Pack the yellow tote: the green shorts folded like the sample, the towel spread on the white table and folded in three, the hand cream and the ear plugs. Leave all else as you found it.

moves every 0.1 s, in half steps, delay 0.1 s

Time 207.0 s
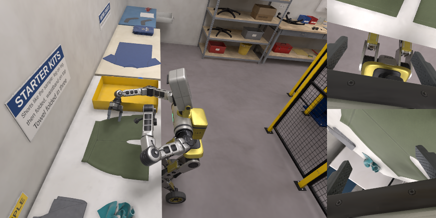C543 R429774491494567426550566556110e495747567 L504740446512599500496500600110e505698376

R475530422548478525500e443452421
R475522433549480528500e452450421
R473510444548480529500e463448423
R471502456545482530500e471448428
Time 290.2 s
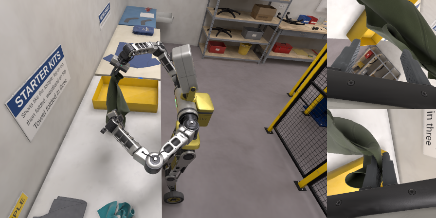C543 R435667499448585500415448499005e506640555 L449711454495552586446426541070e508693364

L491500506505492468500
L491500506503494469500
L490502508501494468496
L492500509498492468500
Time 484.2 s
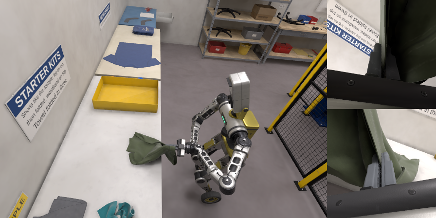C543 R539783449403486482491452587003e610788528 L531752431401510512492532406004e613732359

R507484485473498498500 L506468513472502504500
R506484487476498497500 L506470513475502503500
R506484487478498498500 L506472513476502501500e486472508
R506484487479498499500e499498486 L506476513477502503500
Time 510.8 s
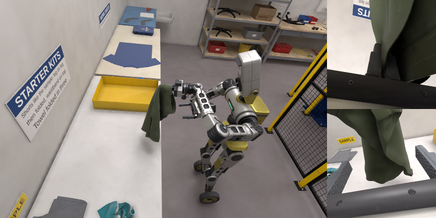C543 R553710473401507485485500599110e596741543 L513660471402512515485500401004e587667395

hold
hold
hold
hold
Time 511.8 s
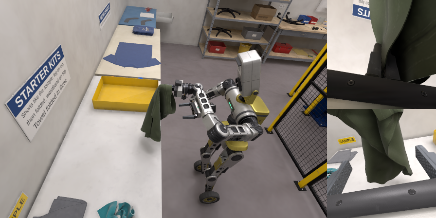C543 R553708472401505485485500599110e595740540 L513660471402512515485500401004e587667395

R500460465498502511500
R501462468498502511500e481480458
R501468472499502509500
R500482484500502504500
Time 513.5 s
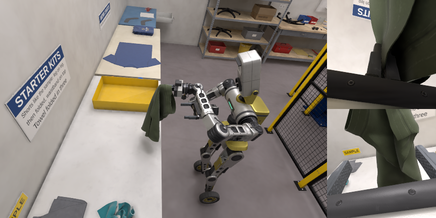C543 R553698463401497488488500599110e591737530 L513660471402512515485500401004e587667395

hold
hold
hold
hold
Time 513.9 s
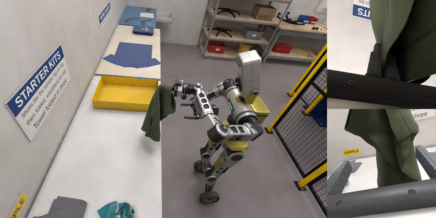C543 R553698463401497488488500599110e591737530 L513660471402512515485500401004e587667395

hold
hold
hold
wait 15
R497490493
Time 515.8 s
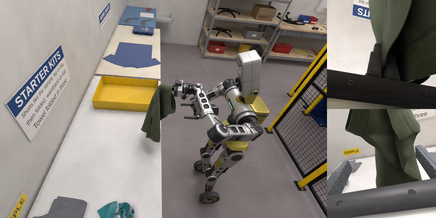C543 R553698463401497488488500599110e591737530 L513660471402512515485500401004e587667395

R494480487
R491474485
R491472485499500502500
R491470485
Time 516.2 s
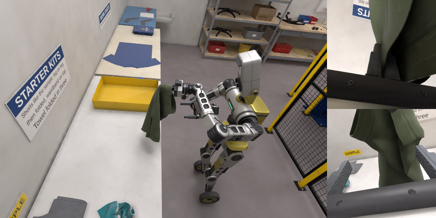C543 R552693460401497488488500599110e589734526 L513660471402512515485500401004e587667395

R489472484
R487474483
R485476482e488478485
R484478483501500503500e488480488
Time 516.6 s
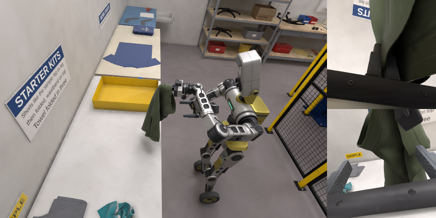C543 R549688457401496488488500599110e587730521 L513659471402512515485500401004e587667395

R483480485
R481488486
R477492488
R470494491
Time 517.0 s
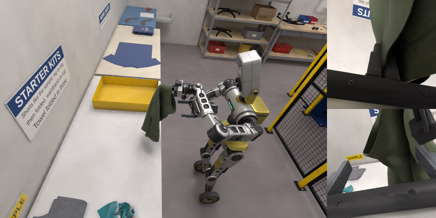C543 R544685453401495488488500599110e586728519 L513660471402512515485500401004e587667395

R462496493
R457498497
R454498502
R459498505e492490516
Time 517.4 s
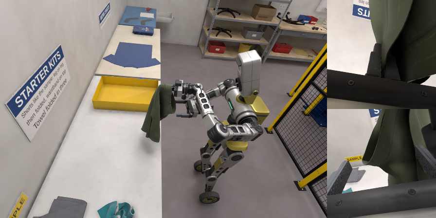C543 R535684453401495488488500599110e585726520 L513660471402512515485500401004e587667395

R468500511
R481500523
R492500535
R497500543
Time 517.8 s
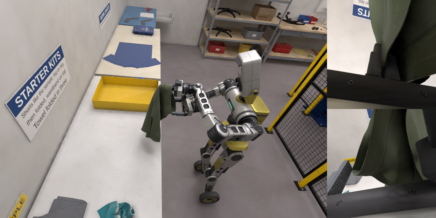C543 R531684457401495488488500599110e584726525 L513660471402512515485500401004e587667395

R496500542
R491500534
R486500527
R481500519e496496521
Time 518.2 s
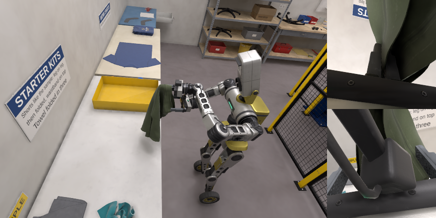C543 R528684465401495488488500599110e585727531 L513660471402512515485500401004e587667395

R478500512
R475500506
R473498502
R472498499
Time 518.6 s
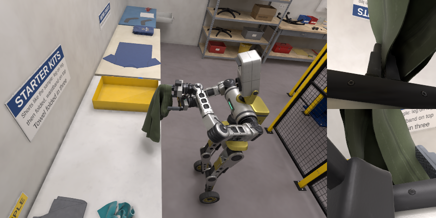C543 R523684466401495488488500599110e584726533 L513660471402512515485500401004e587667395

R474500496
R486500496
R496500500
hold
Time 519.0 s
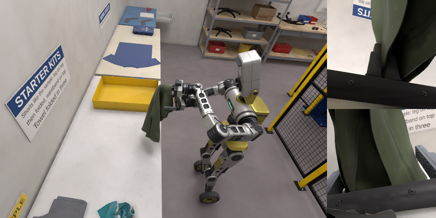C543 R520684466401495488488500599110e583726533 L513660471402512515485500401004e587667395

hold
hold
hold
hold
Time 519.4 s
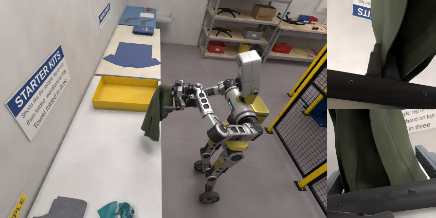C543 R520684466401495488488500599110e583726533 L513660471402512515485500401004e587667395

hold
hold
hold
hold
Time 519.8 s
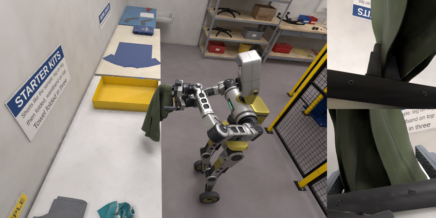C543 R520684466401495488488500599110e583726533 L513660471402512515485500401004e587667395

hold
hold
hold
hold
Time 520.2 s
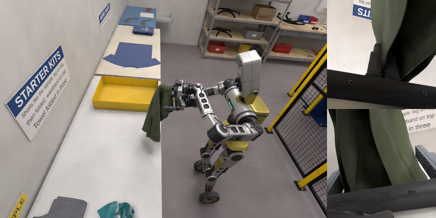C543 R520684466401495488488500599110e583726533 L513660471402512515485500401004e587667395

hold
hold
R500500500500500500490
R500500500500500500490
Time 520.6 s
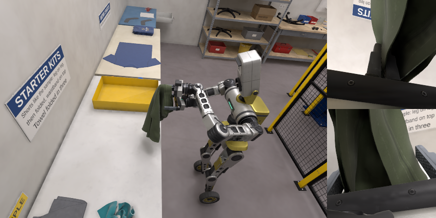C543 R520684466401495488488500599100e583726533 L513660471402512515485500401004e587667395

R500500500500500500490
hold
hold
hold
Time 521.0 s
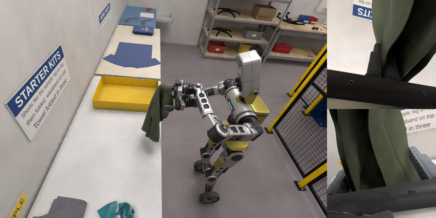C543 R520684466401495488488500599090e583726533 L513660471402512515485500401004e587667395

R500500500500500500490
R502500501500500500490
R502498501499500502490
hold
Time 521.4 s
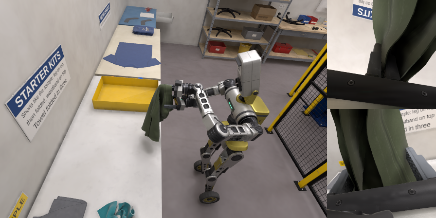C543 R520684466401495488488500599070e584726533 L513660471402512515485500401004e587667395

R500500500500500500500
hold
R500500500500500500490
R500500500500500500490
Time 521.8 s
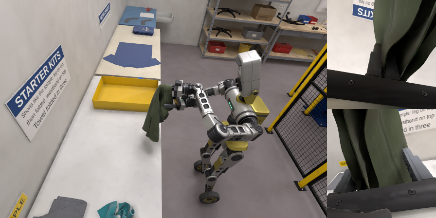C543 R520684466401495488488500599060e584726533 L513660471402512515485500401004e587667395

R501500503500500500490
hold
hold
hold
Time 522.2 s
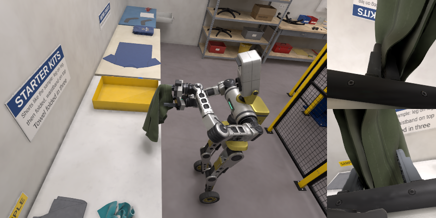C543 R520684466401495488488500599050e584726533 L513660471402512515485500401004e587667395

R500498500500500500490
R500498500500500500490
R500500500500500500494
hold
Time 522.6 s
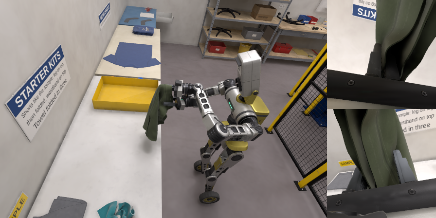C543 R520684466401495488488500599034e584726533 L513660471402512515485500401004e587667395

hold
hold
R502500501500500500490
R501500503
